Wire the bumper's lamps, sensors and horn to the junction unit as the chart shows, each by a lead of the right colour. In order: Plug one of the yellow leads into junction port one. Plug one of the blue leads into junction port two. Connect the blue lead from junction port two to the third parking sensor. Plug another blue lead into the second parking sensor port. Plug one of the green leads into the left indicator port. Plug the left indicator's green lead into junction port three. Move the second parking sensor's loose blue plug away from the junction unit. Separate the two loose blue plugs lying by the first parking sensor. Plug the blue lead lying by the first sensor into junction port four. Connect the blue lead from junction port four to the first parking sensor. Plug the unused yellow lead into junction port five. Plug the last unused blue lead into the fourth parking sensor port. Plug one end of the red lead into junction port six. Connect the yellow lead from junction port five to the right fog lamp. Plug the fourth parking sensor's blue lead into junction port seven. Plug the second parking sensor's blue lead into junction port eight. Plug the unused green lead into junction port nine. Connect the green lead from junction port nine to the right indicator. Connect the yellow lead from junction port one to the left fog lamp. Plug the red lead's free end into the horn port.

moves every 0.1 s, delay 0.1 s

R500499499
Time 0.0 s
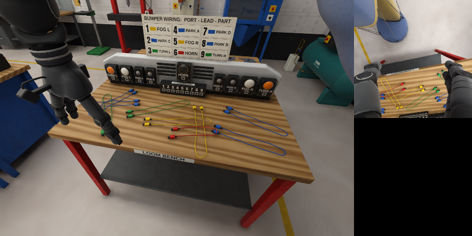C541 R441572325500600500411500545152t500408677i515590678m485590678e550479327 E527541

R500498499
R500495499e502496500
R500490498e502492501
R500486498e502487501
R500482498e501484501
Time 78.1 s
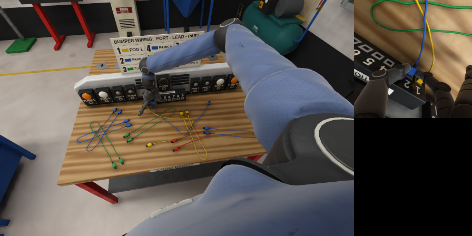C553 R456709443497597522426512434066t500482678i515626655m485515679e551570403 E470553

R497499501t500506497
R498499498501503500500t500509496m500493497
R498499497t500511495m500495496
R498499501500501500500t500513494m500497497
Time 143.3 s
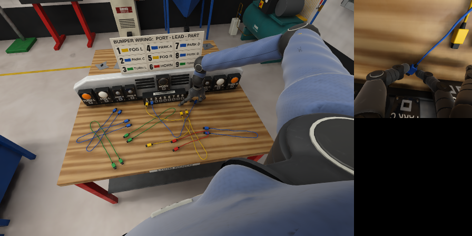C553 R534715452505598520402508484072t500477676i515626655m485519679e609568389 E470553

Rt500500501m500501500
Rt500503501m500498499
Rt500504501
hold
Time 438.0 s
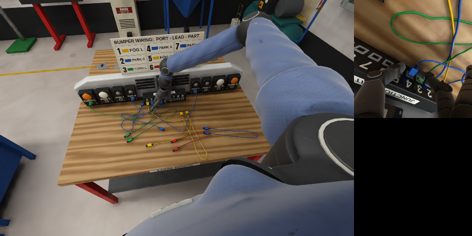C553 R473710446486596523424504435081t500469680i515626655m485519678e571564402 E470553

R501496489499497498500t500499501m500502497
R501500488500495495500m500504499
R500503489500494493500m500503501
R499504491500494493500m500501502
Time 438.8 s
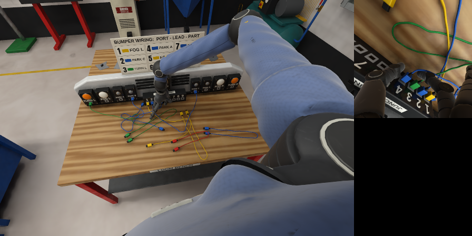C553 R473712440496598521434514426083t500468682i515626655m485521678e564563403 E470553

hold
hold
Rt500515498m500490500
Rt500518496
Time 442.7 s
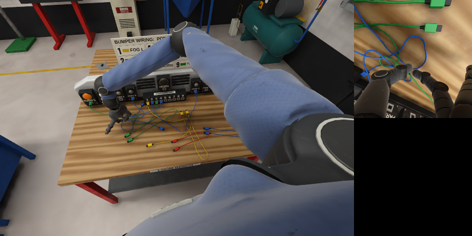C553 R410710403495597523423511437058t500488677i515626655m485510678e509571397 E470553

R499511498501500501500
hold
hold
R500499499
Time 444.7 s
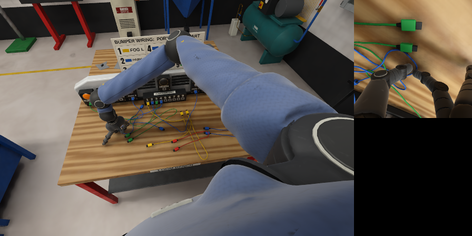C553 R409716389494597524423511437058t500487676i515626655m485510677e504576395 E470553

R490500492t500500501
R486500490t500502501m500501501
R485500490t500504501
R486500490t500505499
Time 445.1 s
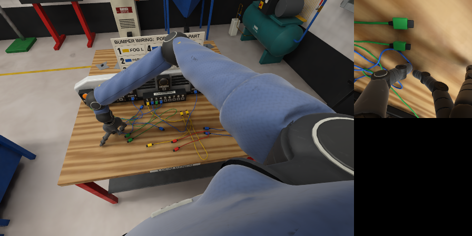C553 R404716386494597524423511437059t500486678i515626655m485510678e500577393 E470553

R488501491t500506498
R492501493t500505497
Rt500503497
Rt500500498
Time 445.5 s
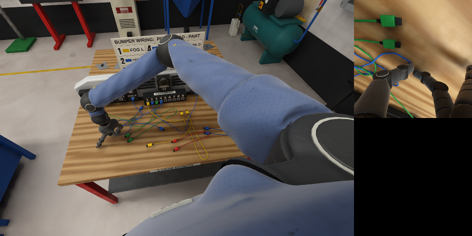C553 R401716384494597524423511437055t500491676i515626655m485511678e496578391 E470553

Rt500496499
R499499498t500494501
R497499492t500497502
R494499486
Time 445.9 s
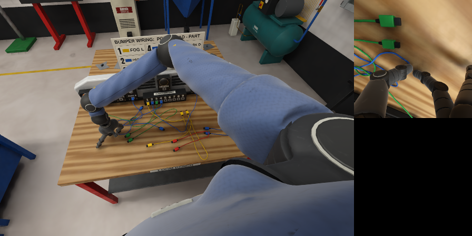C553 R400716383494597524423511437058t500487675i515626655m485510678e496579391 E470553

R494498484t500502502
R494496485t500504501e490499496
R496489491t500506501
R498481499t500504499
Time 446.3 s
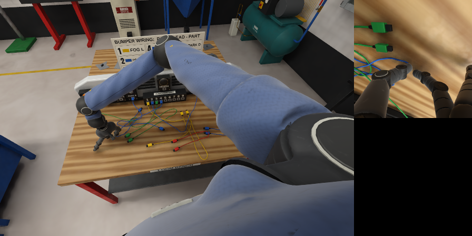C553 R398715377494597524423511437058t500488678i515626655m485510678e493579390 E470553

R499475504t500500499
R499474505t500498499
R499481504t500497500
hold
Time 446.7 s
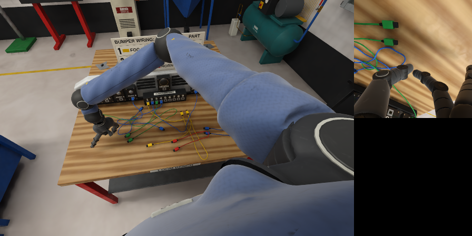C553 R398705380494597524423510437056t500489677i515626655m485510678e494573392 E470553

Rt500499500
hold
R500498500
R505490506
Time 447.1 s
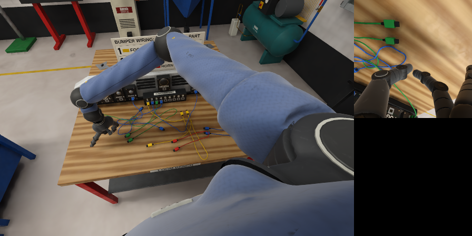C553 R398705380494597524423511437058t500488677i515626655m485510678e495572392 E470553

R511481513500501500500
R519479524500506500500e520486510
R526483532500512500500e525487511
R530489536500516500500
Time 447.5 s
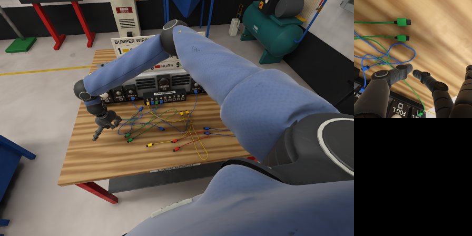C553 R404698388495597524419511442058t500488677i515626655m485510678e500568395 E470553

R531494537500519500500
R531496537500520500500
R531496537500520500500
R531496536500520500500e519499505
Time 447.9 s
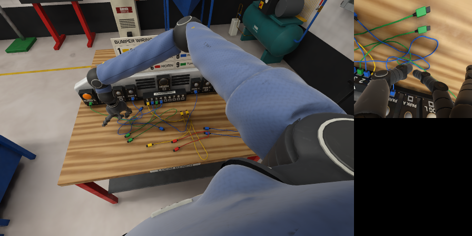C553 R417696404501597524406510466058t500488677i515626655m485510678e512566399 E470553

R531496536500520500500
R530495536500519500500e517498504
R528496535500518500500e509490503
R520500532501513500500e502490502
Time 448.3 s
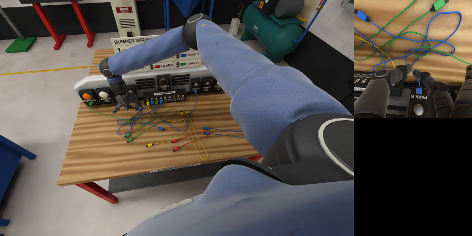C553 R430695420508597522401509495058t500488677i515626655m485510678e521565401 E470553

R510506528501508500500e496501499
R503516523e491514497
R497521518e488516496
R497528509
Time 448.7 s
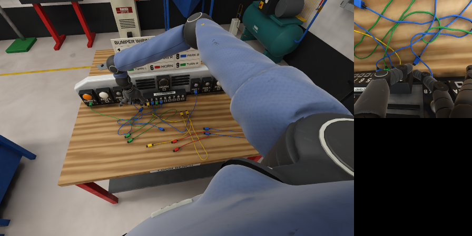C553 R434700432511597521401510506058t500488677i515626655m485510678e521564401 E470553

R498523504501500500500
R499513500
hold
hold
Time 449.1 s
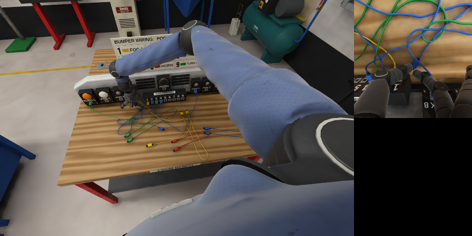C553 R434708434511597521401510506058t500488677i515626655m485510678e518570399 E470553

hold
hold
Rt500488500m500508499
hold
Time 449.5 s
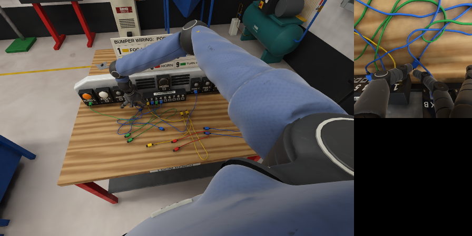C553 R434708434511597522401510506058t500488677i515626655m485510678e518570399 E470553

Rm500509500
Rm500508501
hold
hold
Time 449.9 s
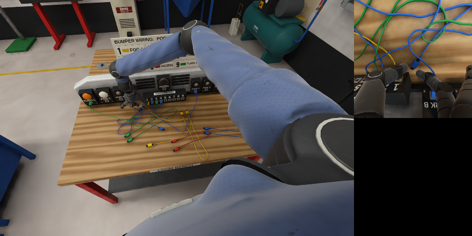C553 R434708434511597522401510505074t500476677i515626655m485519678e518570399 E470553

hold
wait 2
R496508499
R494517500500501500500
R495519499
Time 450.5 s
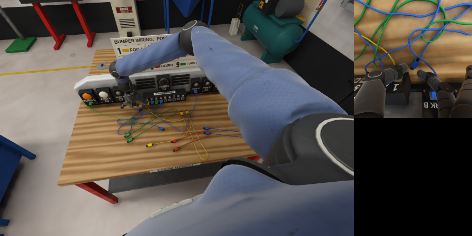C553 R433709435510597522401509506075t500476677i515626655m485521678e517571399 E470553

R498515499
R500508498
hold
hold
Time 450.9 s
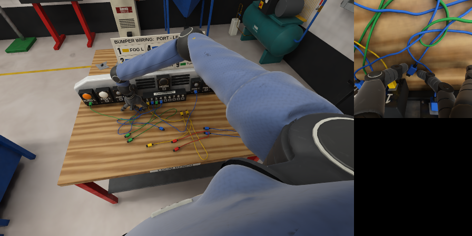C553 R432716435510597522401509506075t500476677i515626655m485521678e515576398 E470553

hold
Rt500508500m500494500
hold
Rt500511499
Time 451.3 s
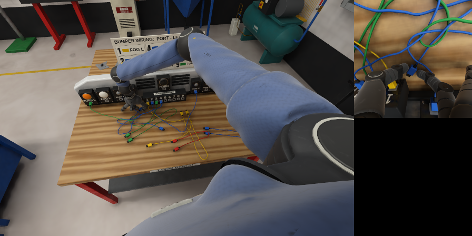C553 R432716435510597522401509506070t500479677i515626655m485518678e515576398 E470553

Rt500512499m500497500
Rt500513498m500495500
Rt500512497m500492499
R499501499t500509496m500488497
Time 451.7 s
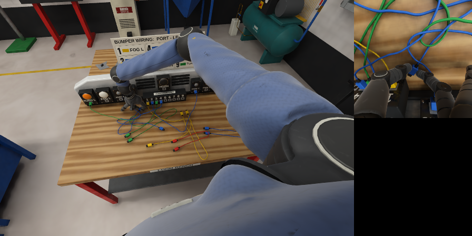C553 R432715435511597522401510506064t500486678i515626655m485519680e515575398 E470553

Rt500506495m500485495
Rt500502495m500484493
Rt500500495m500483493
Rt500501496
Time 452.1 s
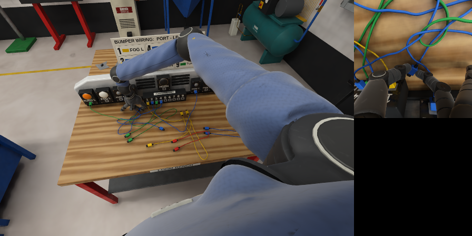C553 R432716435510597522401509506065t500483676i515626655m485515678e515576398 E470553

Rm500486494
Rt500508499m500488495
R500497499
R500490499
